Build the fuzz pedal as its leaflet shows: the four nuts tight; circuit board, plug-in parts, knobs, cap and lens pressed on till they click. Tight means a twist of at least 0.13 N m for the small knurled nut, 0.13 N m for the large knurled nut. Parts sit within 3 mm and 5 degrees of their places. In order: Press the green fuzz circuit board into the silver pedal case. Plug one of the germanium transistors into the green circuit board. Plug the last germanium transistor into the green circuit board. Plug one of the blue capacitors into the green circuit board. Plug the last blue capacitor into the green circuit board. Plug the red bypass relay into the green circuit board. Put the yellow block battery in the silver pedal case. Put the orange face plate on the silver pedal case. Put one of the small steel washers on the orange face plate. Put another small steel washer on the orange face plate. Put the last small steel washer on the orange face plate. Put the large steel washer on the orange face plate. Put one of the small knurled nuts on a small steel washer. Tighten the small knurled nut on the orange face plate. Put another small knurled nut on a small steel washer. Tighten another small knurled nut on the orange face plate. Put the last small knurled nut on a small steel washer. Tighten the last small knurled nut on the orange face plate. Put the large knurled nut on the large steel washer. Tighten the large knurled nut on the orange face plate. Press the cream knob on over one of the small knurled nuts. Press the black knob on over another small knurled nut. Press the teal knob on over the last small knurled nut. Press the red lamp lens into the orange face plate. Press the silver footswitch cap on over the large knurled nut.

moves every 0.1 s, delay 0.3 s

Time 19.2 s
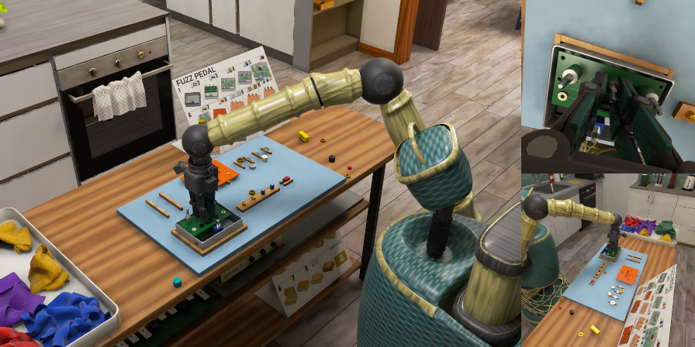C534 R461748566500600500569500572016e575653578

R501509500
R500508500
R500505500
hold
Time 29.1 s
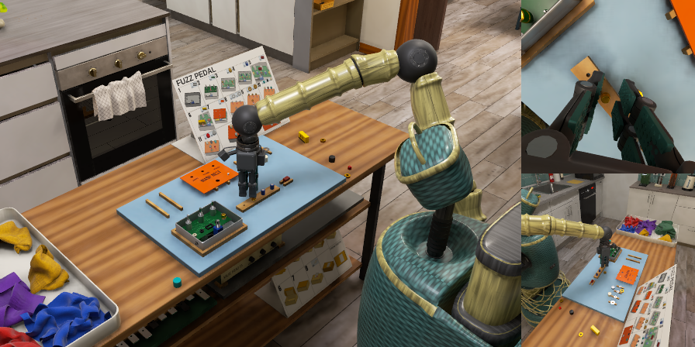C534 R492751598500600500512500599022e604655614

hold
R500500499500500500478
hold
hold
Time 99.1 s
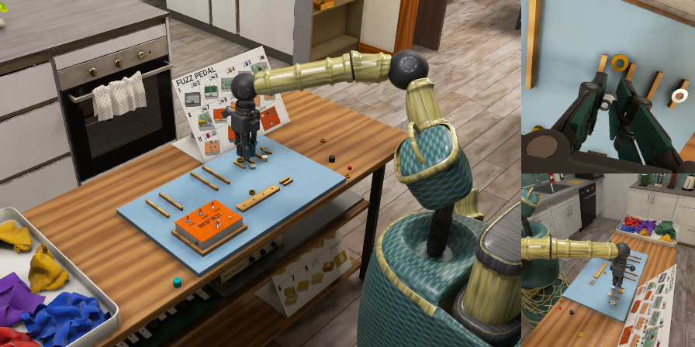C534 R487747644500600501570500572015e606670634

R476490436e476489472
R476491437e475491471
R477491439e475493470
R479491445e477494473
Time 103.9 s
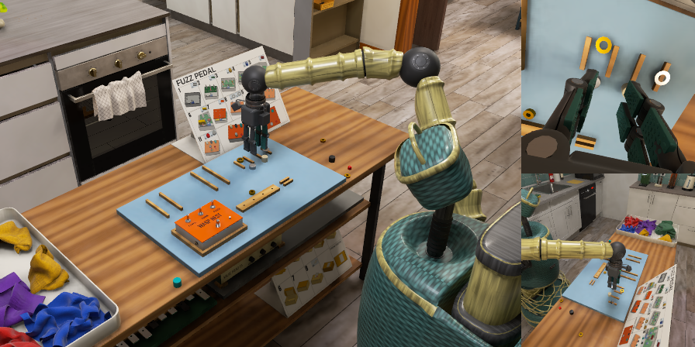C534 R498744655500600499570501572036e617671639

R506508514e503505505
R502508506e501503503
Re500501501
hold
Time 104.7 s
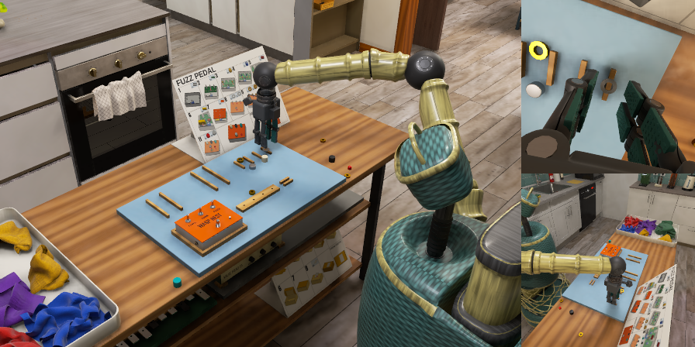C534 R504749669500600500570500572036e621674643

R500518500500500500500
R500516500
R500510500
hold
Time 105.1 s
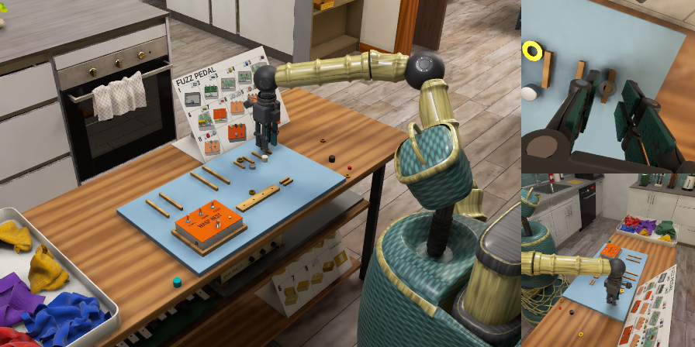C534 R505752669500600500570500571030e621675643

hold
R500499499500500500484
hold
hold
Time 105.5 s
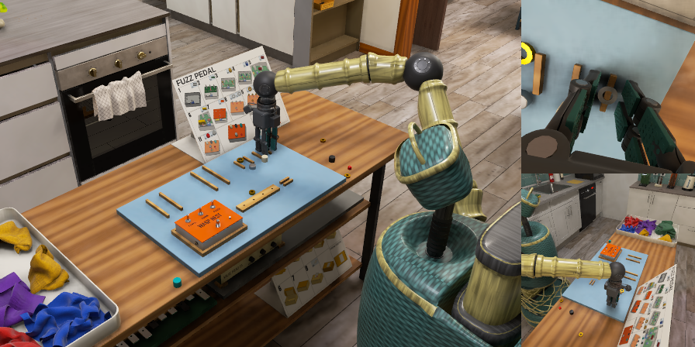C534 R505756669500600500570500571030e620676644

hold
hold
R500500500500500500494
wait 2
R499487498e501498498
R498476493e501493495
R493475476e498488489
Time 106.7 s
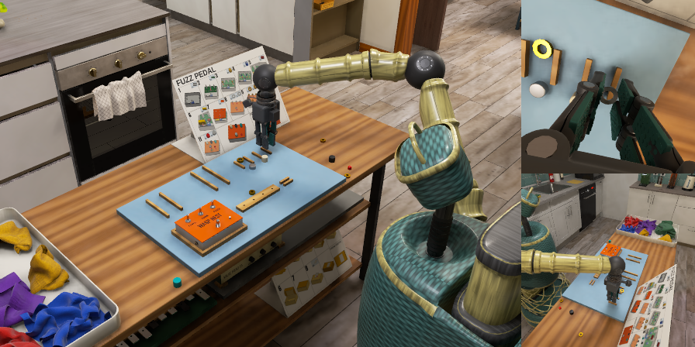C534 R503748662500600500570500571019e619671640

R481495435e481485477
R480495434e480486476
R480494434e478486475
R480493433e477487473
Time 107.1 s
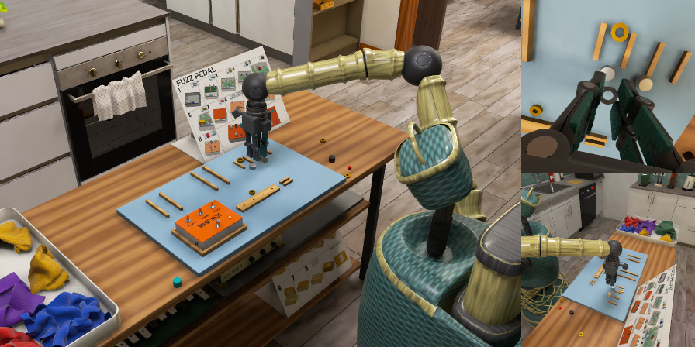C534 R496745639500600501570499571019e614665632

R479494433e475488472
R479494433e474489470
R480493434e475490469
R481493436e475492468
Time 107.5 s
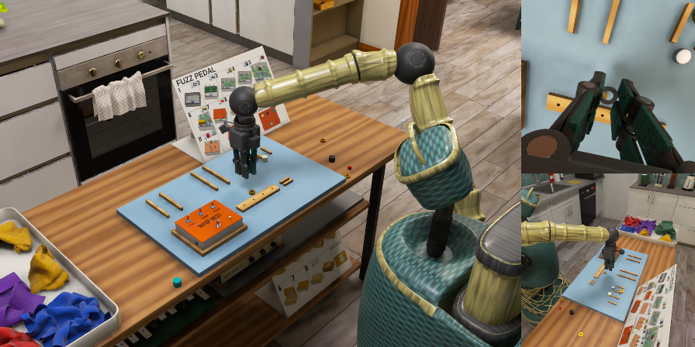C534 R488743611500600500570499571019e605659621

R481494438e475493468
R483494444e477495471
R486495452e481496475
R489498461e484498479
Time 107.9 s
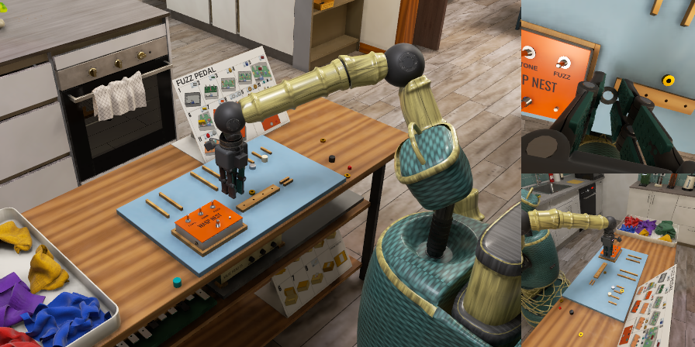C534 R479740579500600500570499571019e591654603

R491501470e487500484
R494506481e491501491
R497509491e494502497
R499507498e497501501
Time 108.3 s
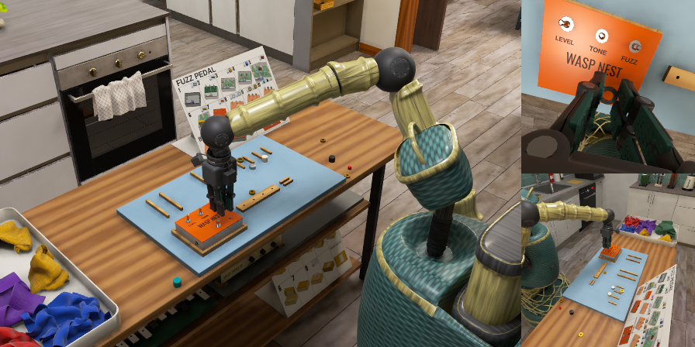C534 R473738560500600500570500571019e584652593

Re499501501
hold
hold
R500500500
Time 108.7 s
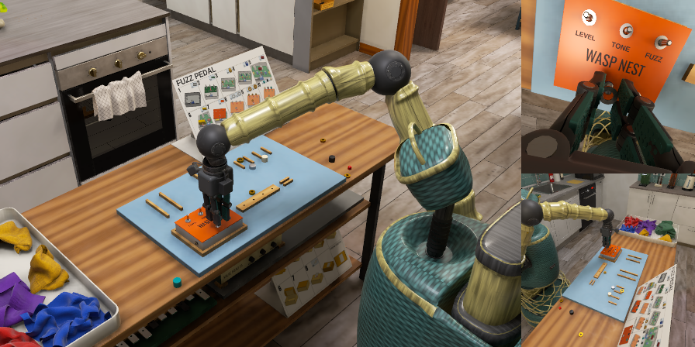C534 R472741556500600500570500571019e582653592

R499501500
R499504500
R500506500
R501508500
R500507500
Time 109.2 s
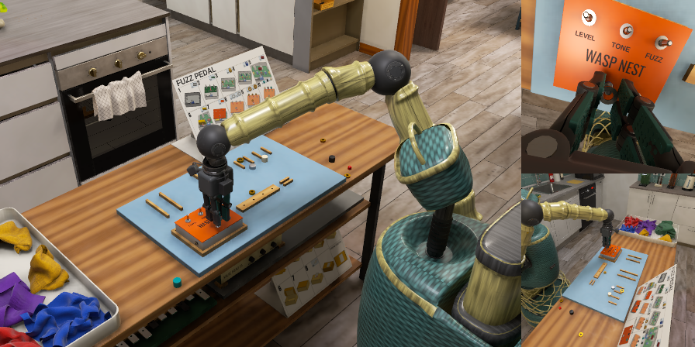C534 R472741556500600500570500571019e582653592

R499508500
R500508500
hold
R500501500
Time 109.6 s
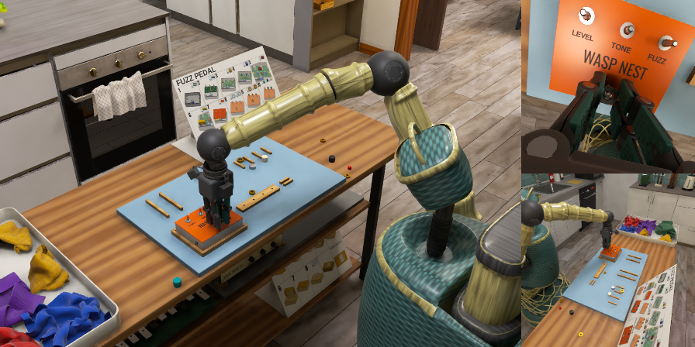C534 R472745556500600500570500571019e581654592

hold
R500500500
R500500500500500500515
R500500500500500500510
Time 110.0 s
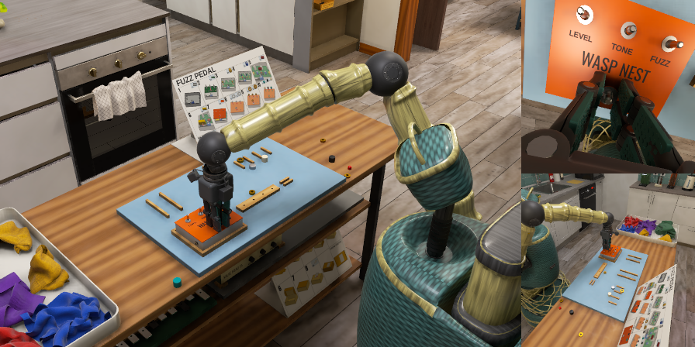C534 R472747556500600500570500571019e581654592

hold
hold
R500497500
R500487499
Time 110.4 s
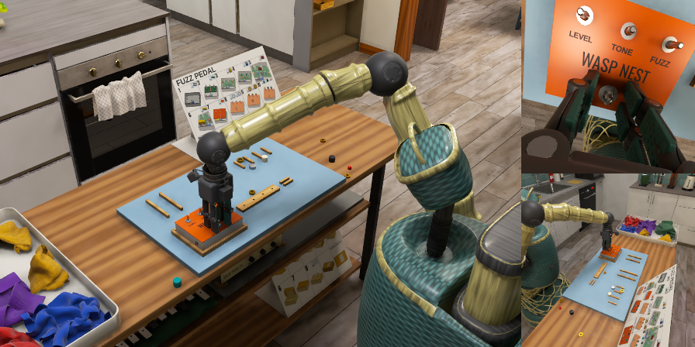C534 R472747556500600500570500571029e581654593

R502476501e507496500
R507468510e515494506
R513468523500500500504e522494512
R523483538500499500500e529496523
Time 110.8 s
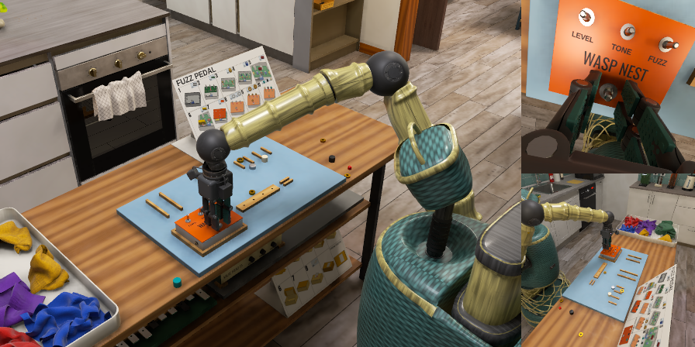C534 R472741556500600500570500572029e583653592

R531500549e534500531
R534508555500499500500e537502535
R534508555e537504534
R534507555501498499500e537506532
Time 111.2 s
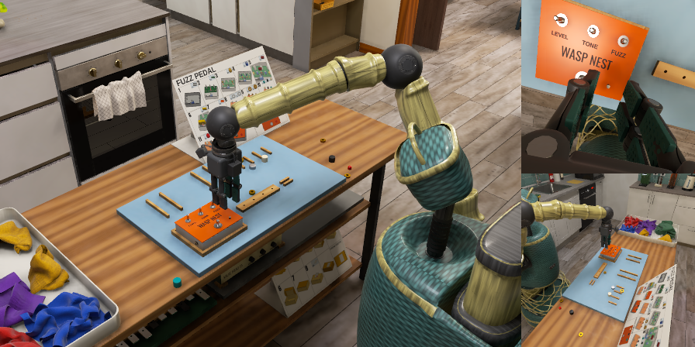C534 R481734571500600500569500572033e595651602

R534508555e537508531
R534508555500498499500e538509530
R535507555e539511528
R535507555500498500500e538512526
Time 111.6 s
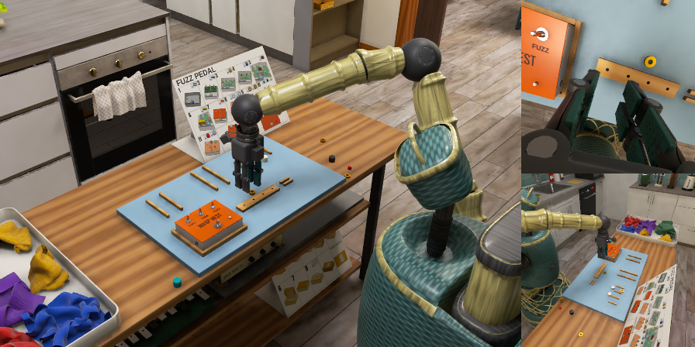C534 R495738595500600500568500574033e611654616

R534508555501498500500e538514525
R534508555501498499500e536515524
R534509554501498499500e535516522
R535508555e536517521
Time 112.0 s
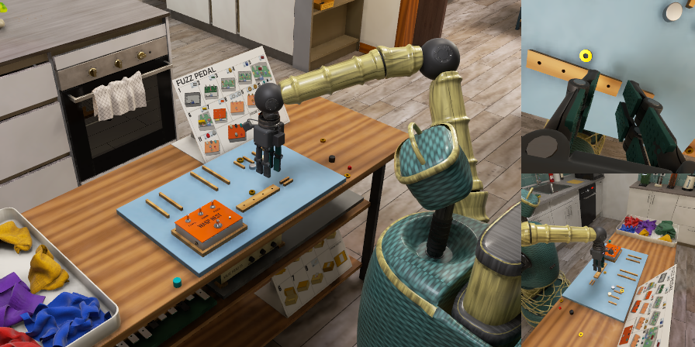C534 R510741619499600499565501576033e628659629

R535508555501499500500e534518519
R533508555501498500500e532518518
R533508555500498499500e530519516
R533508555500498499500e529519515
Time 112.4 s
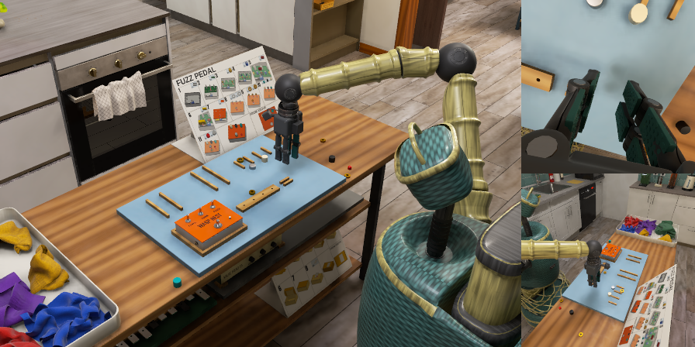C534 R525745643499600500564501577033e644667639

R534508554e528519513
R533507552501499500500e525518511
R531507551e522518510
R527506545501499499500e517516509
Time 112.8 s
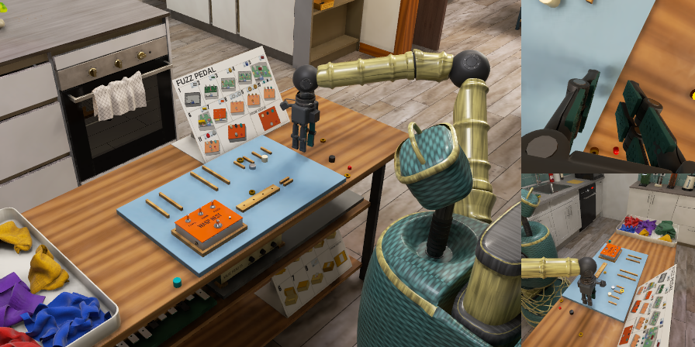C534 R537748664500600499562501579033e654674644

R523505539e513513507
R518504532e510510505
R515504525e508508504
R509505516501499500500
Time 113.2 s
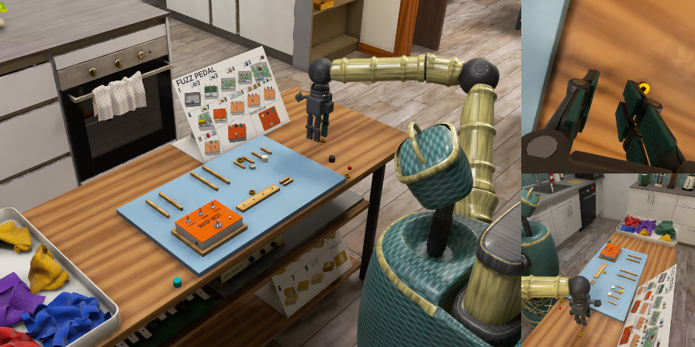C534 R551751687500600499560501580033e665683650

R504507507
hold
R500501500
hold
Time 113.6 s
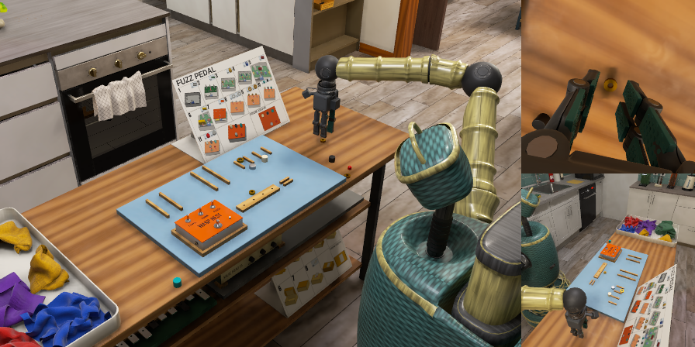C534 R556754694500600500560500580033e668686651

hold
hold
hold
R499499499
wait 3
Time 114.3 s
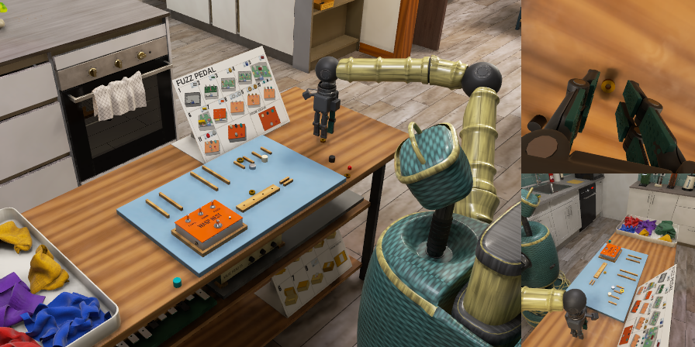C534 R556754694500600500560500580033e668686651

R499509499500500500493
R499518499
R500520500
R500514501
R500506500
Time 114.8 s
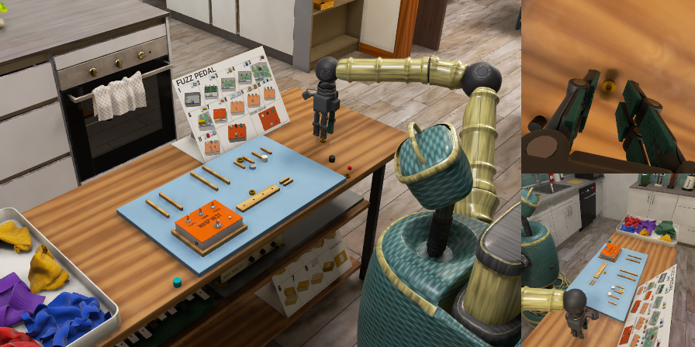C534 R555756694500600500560500580029e667686652

hold
hold
R500500500500500500474
hold
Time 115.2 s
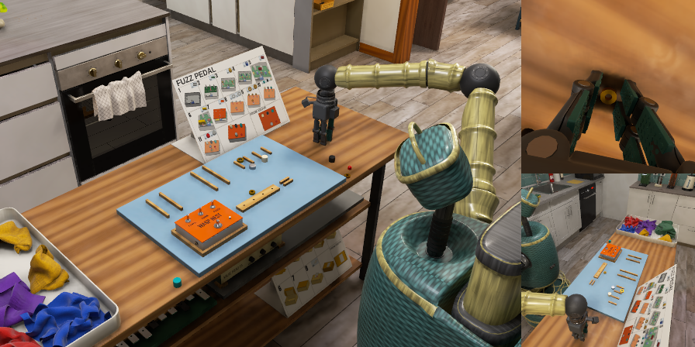C534 R555762694500600500560500580026e667688653

hold
R500499499
hold
hold
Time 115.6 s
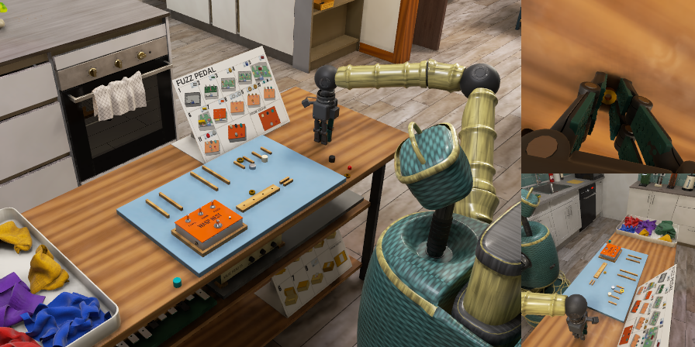C534 R556762695500600500560500580016e667688653

hold
R495492494500498500500e498499500
R489485487500494500500e495496499
R479485475501486500500e488493498
R470489463500477500500e482492498
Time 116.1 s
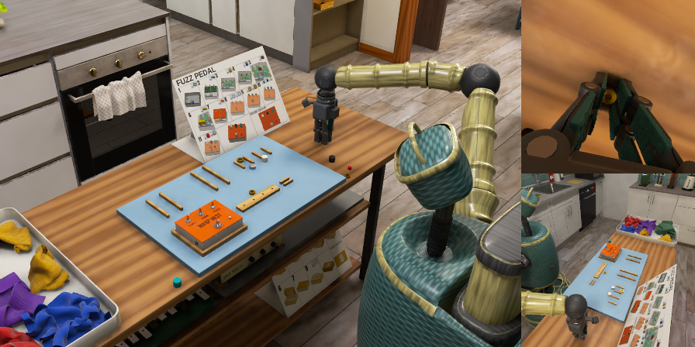C534 R556762694500600500560500580015e667688653

R463491453500468500500e476493499
R460490449500462500500e472494501
R459490446500456500500e469496502
R458490446499452500500e467498502
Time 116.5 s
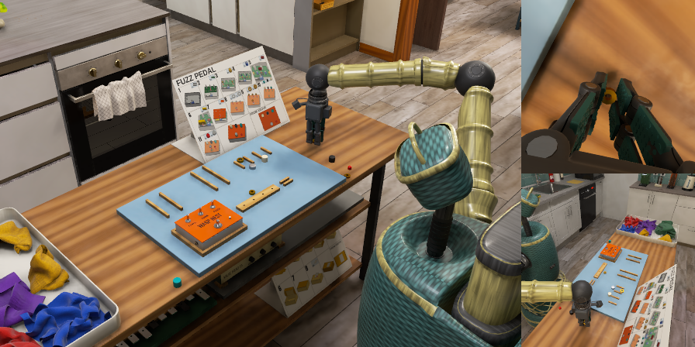C534 R543756679500600501530499595015e660685652

R459491447499450500500e465500503
R460491450499449500500e464502503
R461491450499448500500e463503502
R461492451499447500500e461504502
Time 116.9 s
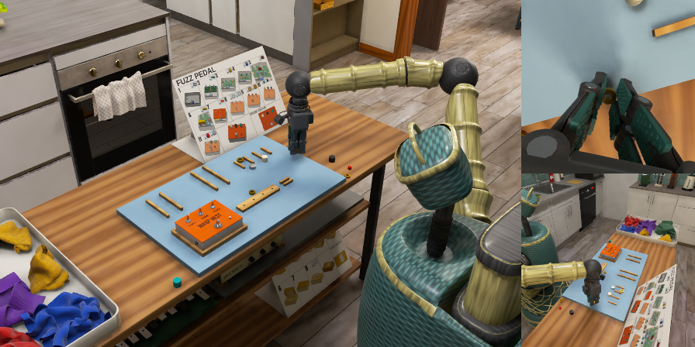C534 R526751656501600501463499593015e646683652

R463491453499448501500e460505501
R463491454499448501500e459506500
R463492453499447500500e457508498
R463492453500447500500e455508496
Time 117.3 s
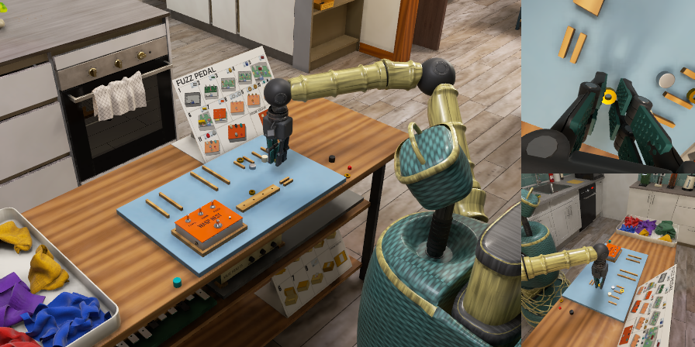C534 R510748635500600501408500539015e629684652

R464492454500448501500e455509494
R464491453499448501500e453509492
R462491452499448500500e450510489
R460491450500448500500e447510485
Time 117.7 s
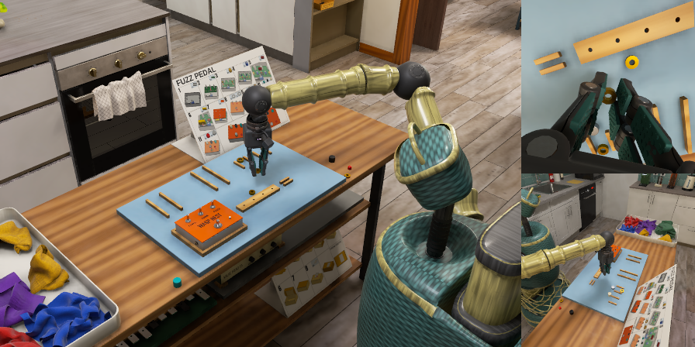C534 R496744617500600501404500472015e614686651

R459491449500449500500e446511481
R459491448500452500500e446511477
R460491449500456501500e449509473
R462491450500460501500e452508471
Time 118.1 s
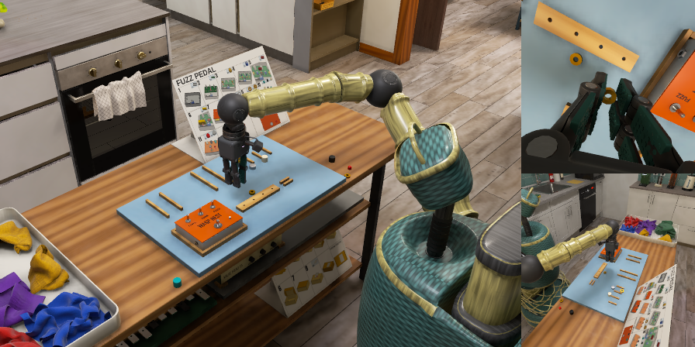C534 R478740593501600500460500408015e586691643

R467491456500468501500e459506471
R471494463500475500500e465506473
R477500471500482500500
R483507478500487501500
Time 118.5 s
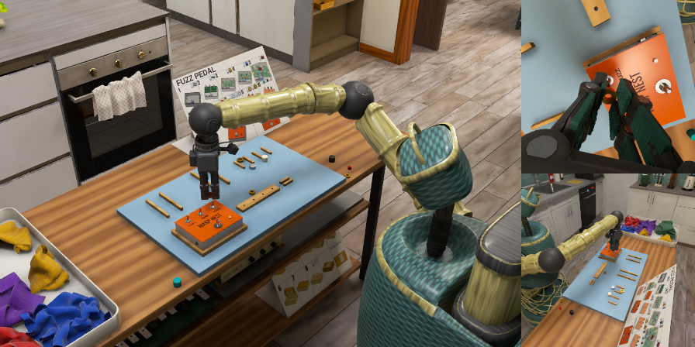C534 R462736572500600500518500402015e566695631

R490511488499493501500
R496511496
R499507499
hold
